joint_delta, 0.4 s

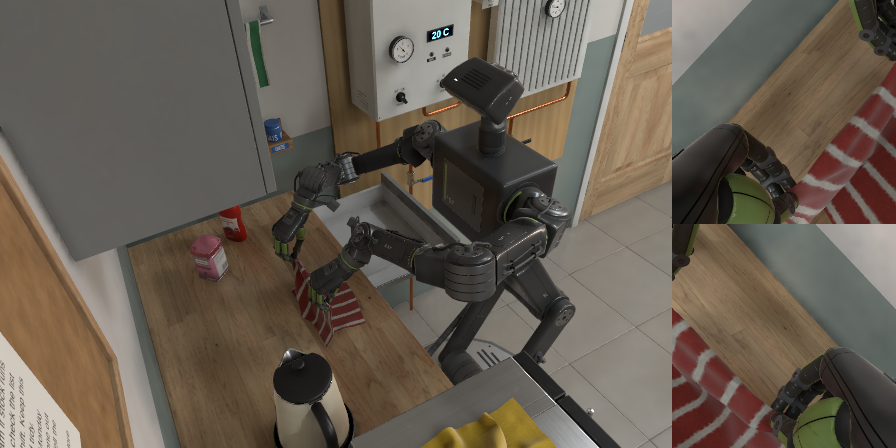R joints 51 43 -39 113 49 -84 30, 521 -187 1032, 6 2 -100, 95 30 6, 0, tips 17 46 121, 20 59 125, 4 56 124, -13 54 122, -28 55 109. L joints 107 23 -110 108 58 -60 82, 509 8 1031, 7 -2 -100, -96 27 -7, 0, tips 15 -44 122, 19 -57 125, 3 -56 125, -13 -51 122, -27 -53 109. Torso joints 467. Base. Camera 798 879 2002, -28 -73 -62, -90 43 -9

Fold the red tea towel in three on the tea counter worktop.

R500494496508493494510500t502519490i499484494m501494497r500500500l500500500 L499512498507497506492501t503476488i501516494m501508496r500500500l500500500 B500500500
